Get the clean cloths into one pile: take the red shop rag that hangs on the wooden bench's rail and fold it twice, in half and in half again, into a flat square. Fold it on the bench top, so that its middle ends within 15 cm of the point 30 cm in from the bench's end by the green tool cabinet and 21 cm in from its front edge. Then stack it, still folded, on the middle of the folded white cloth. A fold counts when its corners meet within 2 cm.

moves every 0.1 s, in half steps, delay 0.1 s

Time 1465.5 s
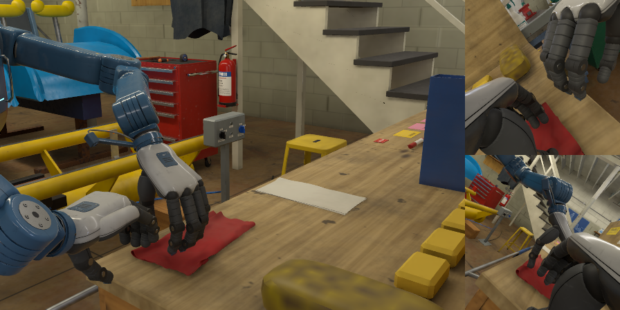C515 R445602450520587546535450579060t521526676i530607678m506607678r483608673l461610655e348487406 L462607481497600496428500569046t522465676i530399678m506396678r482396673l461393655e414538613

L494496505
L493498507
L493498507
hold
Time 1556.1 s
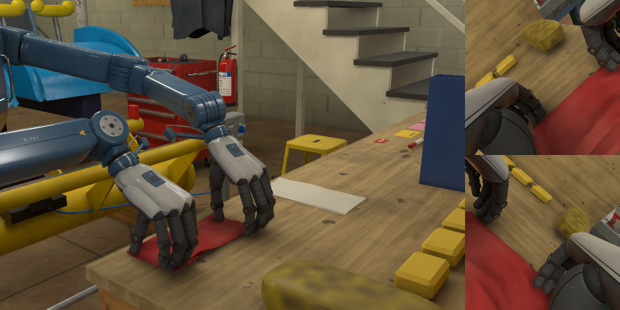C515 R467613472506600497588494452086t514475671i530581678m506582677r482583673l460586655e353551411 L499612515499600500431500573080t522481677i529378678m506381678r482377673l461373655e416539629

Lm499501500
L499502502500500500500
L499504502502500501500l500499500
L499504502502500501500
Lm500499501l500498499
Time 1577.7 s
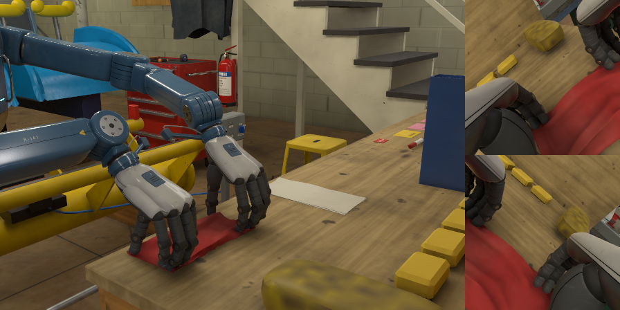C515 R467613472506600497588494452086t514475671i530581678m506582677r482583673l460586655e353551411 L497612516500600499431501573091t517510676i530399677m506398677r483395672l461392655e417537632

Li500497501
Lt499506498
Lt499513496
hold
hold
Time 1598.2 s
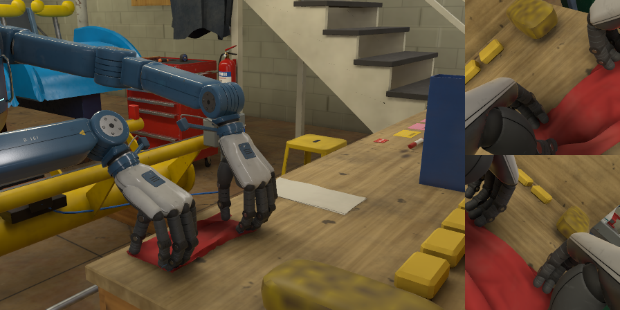C515 R467613472506600497588494452086t514475671i530581678m506582677r482583673l460586655e353551411 L498610515483597518434475571031t526450677i530398678m506397677r483395672l461392655e412531605

hold
hold
hold
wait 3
L494508508496500495500
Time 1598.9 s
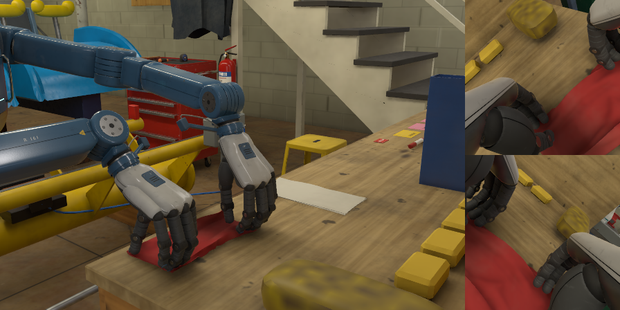C515 R467613472506600497588494452086t514475671i530581678m506582677r482583673l460586655e353551411 L498610515483597518434475571018t527437674i530398678m506397677r483395672l461392655e412531605

L492510511490500490500
L491510513487500488500
L492510511488498489500
L494508508494498495500
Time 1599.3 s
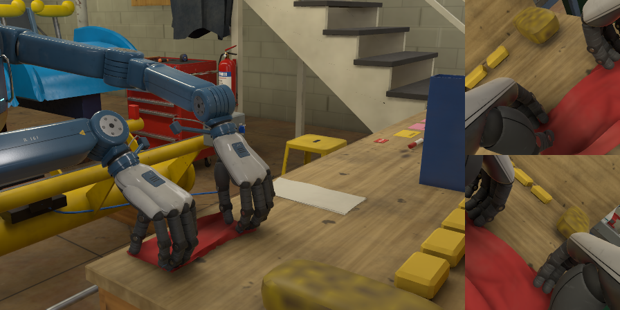C515 R467613472506600497588494452086t514475671i530581678m506582677r482583673l460586655e353551411 L498611516491599510432487572019t527437674i530397678m506397677r483395672l461392655e416533617

hold
L498506503
hold
hold
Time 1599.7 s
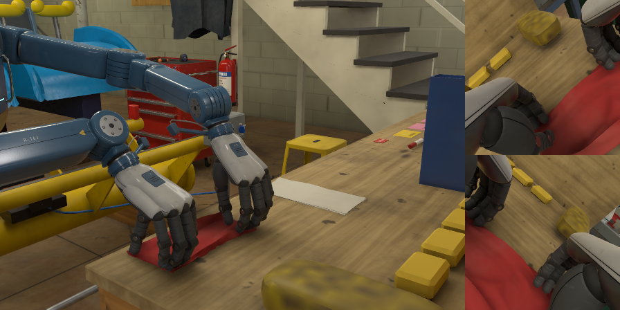C515 R467613472506600497588494452086t514475671i530582678m506582678r482583673l460586655e353551411 L498611516492599508432489572018t527437674i530398678m506397677r483395672l461392655e416534622

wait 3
Lt499512502
Lt500510501
Lt500511501
Lt499512501
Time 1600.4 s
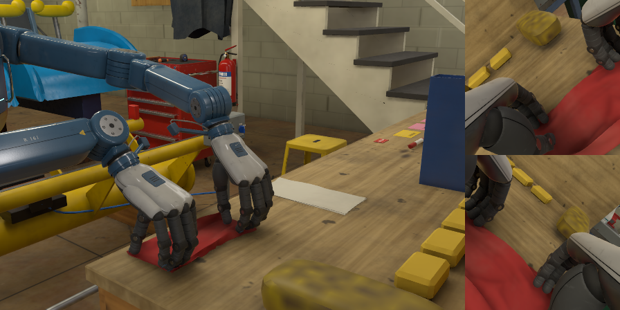C515 R467613472506600497588494452086t514475671i530582678m506582678r482583673l460586655e353551411 L498611516492599508432489572027t527445676i530398678m506397677r483395672l461392655e416534622

Lt498514501
Lt498513501
hold
hold
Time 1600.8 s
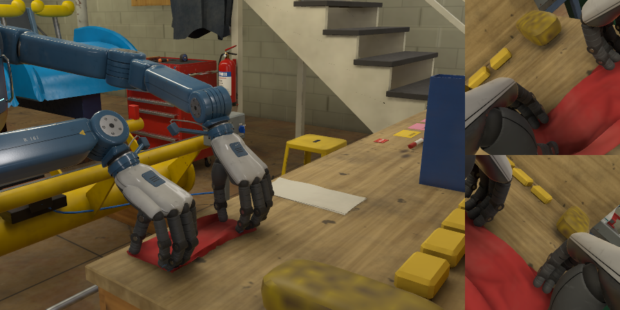C515 R467613472506600497588494452086t514475671i530582678m506582678r482583673l460586655e353551411 L498611516492599508432489572041t525460677i530398678m506397677r483395672l461392655e416534622

hold
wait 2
Lt499511500
Lt497522500
Lt497523500
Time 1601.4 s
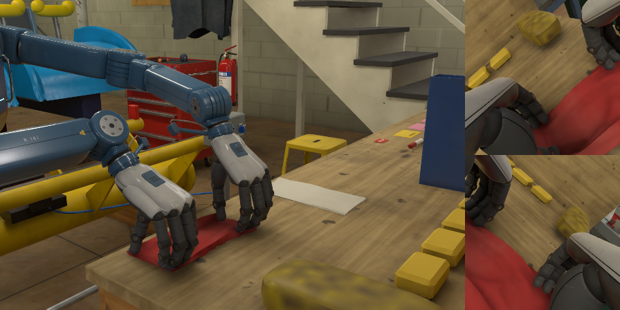C515 R467613472506600497588494452086t514475671i530582678m506582678r482583673l460586655e353551411 L498611516492599508432489572050t524468677i530398678m506397677r483395672l461392655e416534622

Lt497518499
hold
hold
Lt500502500
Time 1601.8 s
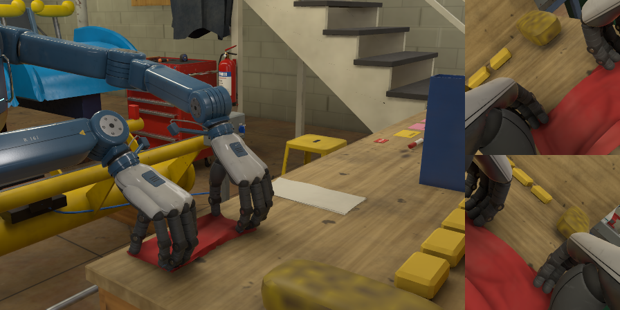C515 R467613472506600497588494452086t514475671i530582678m506582678r482583673l460586655e353551411 L498611516492599508432489572071t521490676i530398678m506397677r483395672l461392655e416534622

hold
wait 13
L496508505496500495500
L494510508491500491500e503510530
L493510510490500490500e503512534
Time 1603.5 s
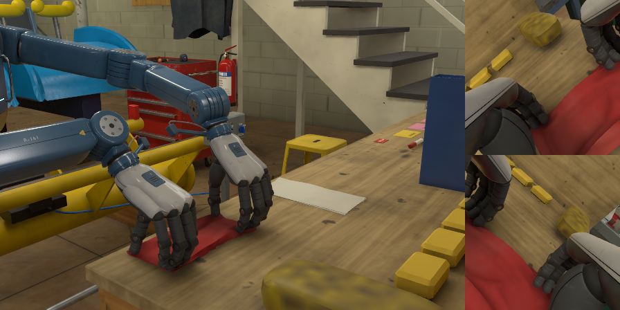C515 R467613472506600497588494452086t514475671i530581678m506582677r482583673l460586655e353551411 L498612516495600505431493572072t521491676i530398678m506397677r483395672l461392655e417534624

L494510508489500492500e502516528
L495510504494500495500
hold
hold
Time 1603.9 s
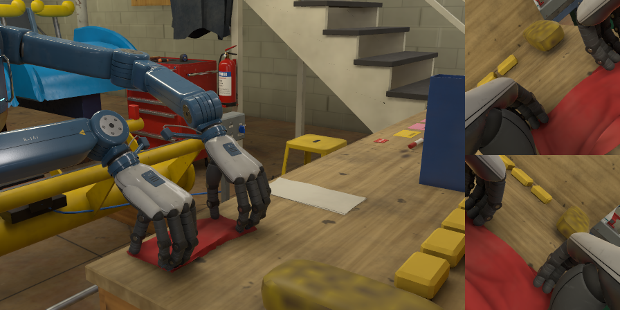C515 R467613472506600497588493452086t514475671i530582678m506582678r482583673l460586655e353551411 L497612516500600500431501573074t521492676i530397678m506396678r483395672l461392655e417535631

hold
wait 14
R497504500 L498504503
R497500500 L498500503
R496494502 L496494502
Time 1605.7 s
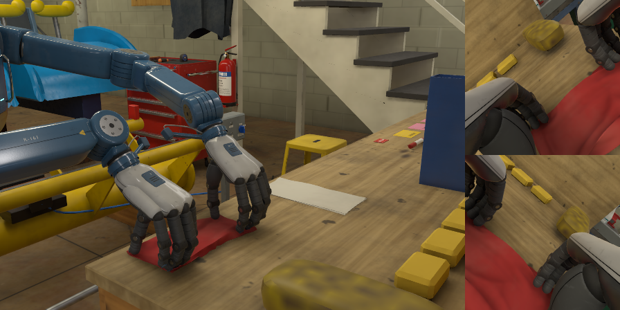C515 R467613472506600497588494452086t514475671i530582678m506582678r482583673l460586655e353551411 L497612516500600500431500572074t521492676i530397678m506396677r483395672l461392655e417535631

R496488502 L495488504
R498480503 L495478504
R498472503 L498472503
R496464502 L498466503
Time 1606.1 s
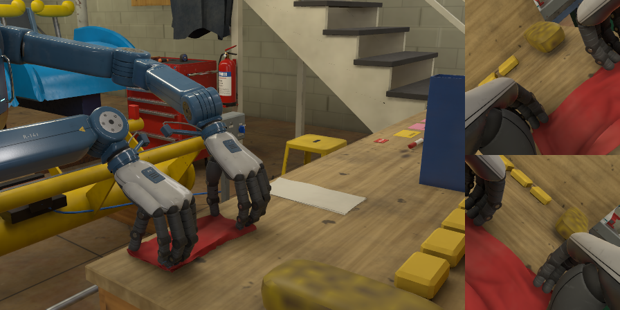C515 R467610472506600497588494452086t514475671i530582678m506583678r482583673l460586655e353550411 L497609516500600500431501573074t521491676i530396678m505396678r483395672l461392655e418534632

R497462500 L496464502
R499468502 L496468502
R499476502 L499478502
L499488502
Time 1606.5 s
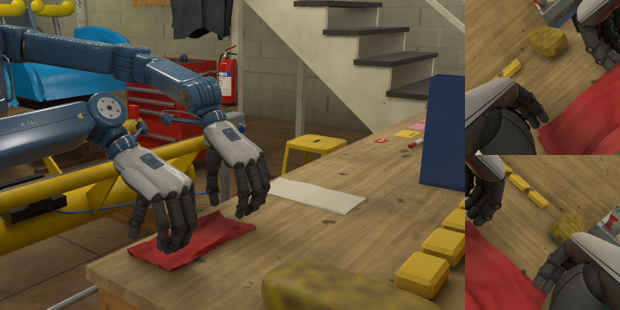C515 R467603472506600497588494452086t514475671i530582678m506583678r482583673l460586655e353548410 L497603517501600500431501572074t521491676i530396678m505396678r483395672l461392655e418531634

hold
L496498502
hold
R496496502t508516505i500519500m500520500r500521500l500522500 Lt500488500i500492500m500492500r500492500l500492500
R494494498500496497500t508520506i500525500m500525500r500525500l501525500
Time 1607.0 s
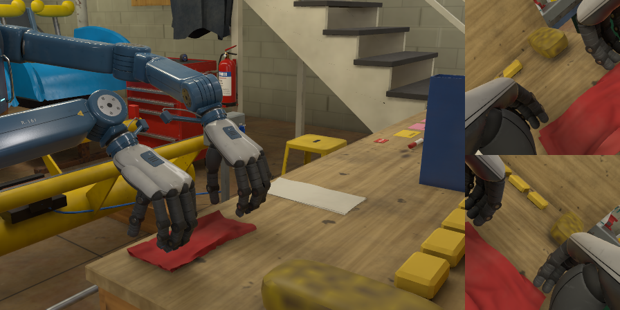C515 R467603472506600497588494452086t514475671i530582678m506583678r482583673l460586655e354548410 L497602517500600500431501573074t521491676i530396678m505396678r483395672l461392655e418530634

R491492496501490496500t506520505
R486490492502480494500t502514502
R479488488503472492500t500512500
R477484484504468491500t500510500 L496496502
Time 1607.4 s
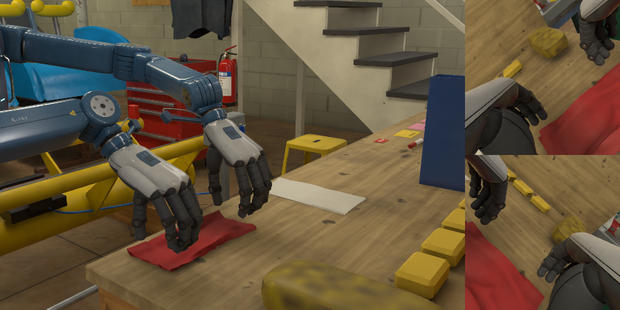C515 R466602470508600498591491460088t521497677i530607678m506607678r482608673l461611655e349542407 L497602517500600500431501573070t521480676i530388678m505388678r483388672l461385655e418530634

R476482482505468489500t500509500
R474484484505466489500t500509500
R474484484507466487500t500510500 L499496502
R476484482507466487500t500511500
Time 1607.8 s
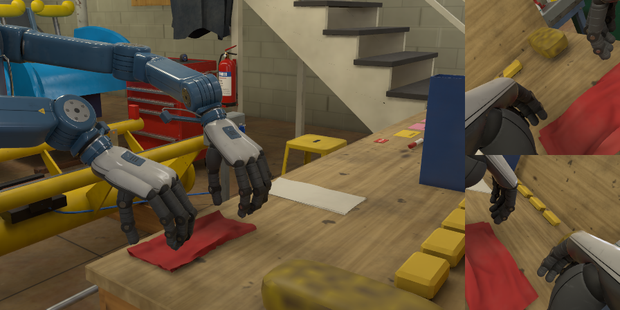C515 R462599467515599503598486483076t522510677i530607678m506608678r482608673l461611655e337519401 L497602517500600500431501573070t521480676i530388678m505388678r483387672l461385655e418530634

R477484481505466489500t500511500
R477484481505466489500t500504500i500498500m500499500 L498496503
R477486481507466490500t500511498i500494499m500496499
R476488482507466490500t500503500i500500499m499500500 L496496502
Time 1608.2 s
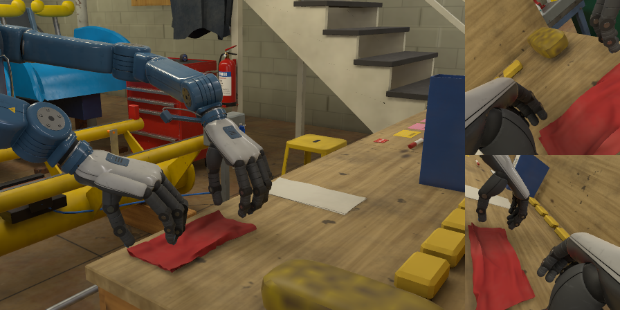C515 R458596463521597510597478509064t522522677i530607678m506608678r482608673l461611655e329497401 L497602517500600500431501573070t521480676i530388678m505388678r483387672l461385655e418530633

R477488481505468489500t500503500i500502500m500501500 L494496498
R480494480505468489500 L489496495
R481502482505466489500 L485496489
R482508484505466489500 L482498487500498500500e498496482
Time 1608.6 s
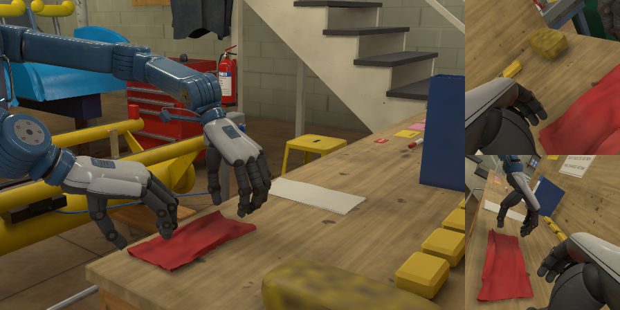C515 R454594460525595519590470532060t522526677i530607678m506607678r482608673l461611655e327484403 L496601516500600499431501572070t521480676i530388678m505388678r483387672l461385655e418530633

R482510484504466491500 L482498484
R483510483504466491500 L482496484
R483510483504466491500 L481494486
R482510484504466491500 L481496486498498499500
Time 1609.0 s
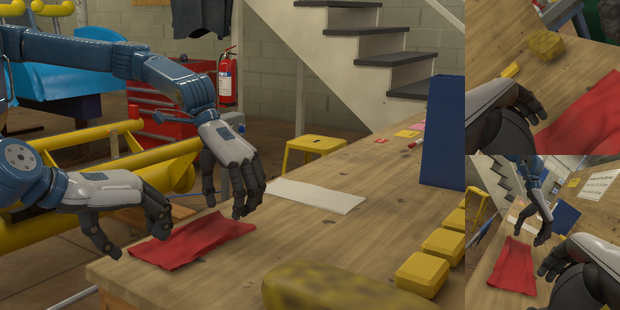C515 R451597456526592529576462553060t522526677i530607678m506607678r482608673l461611655e332481404 L493602512500600500430501572070t521480676i530388678m505388678r483387672l461384655e418529631

R482508484504466491500 L480496483
R483510483504468491500 L480496483
R484510484503468492500 L481496486502498501500
R486510485503468492500 L482496487
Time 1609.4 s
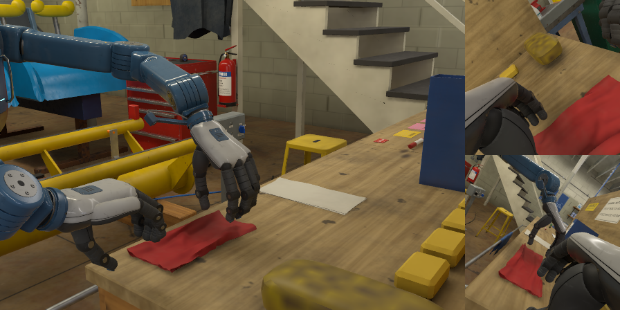C515 R447599453525589538556455569060t522526677i530607678m506607678r482608673l461611655e336486404 L490601508501600499430501571070t521480676i530388678m505388678r483387672l461384655e418529630

R485508487503470492500 L484496488
R487506491504478495500 L487498491
R490502493502486497500 L489496495
R494500498501492498500
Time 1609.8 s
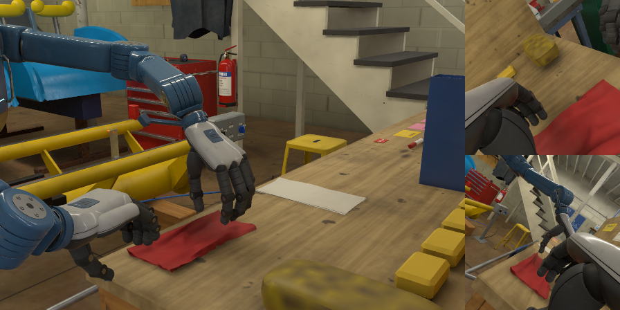C515 R445601450521587545538450578060t522526677i530607678m506607678r482608673l461611655e338495402 L487601505500600500429501570070t521480676i530388678m505388678r483387672l461384655e418529628

L496496502
hold
hold
L490498493500498500500t500497500i500502500m500501500r500501500l500502500
